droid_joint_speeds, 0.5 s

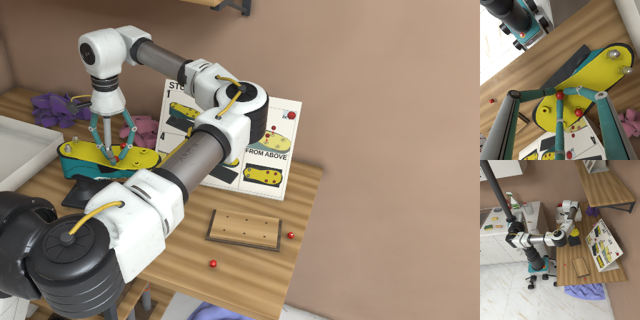R joints 103 20 -90 90 -81 93 -134, 502 38 184, 0 0 -100, 91 41 0, 19, tips 0 -16 199, 13 8 199, -14 8 199. Torso joints 305. Camera -238 -471 840, 78 19 -60, 29 -95 8

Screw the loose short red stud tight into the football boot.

[0.00, 0.00, 0.00, 0.00, 0.01, 0.00, 0.02, 1.00, 0.000, 0.021, -0.008, -0.029, -0.018, -0.013, 0.029, -0.016, -0.013, 0.000]
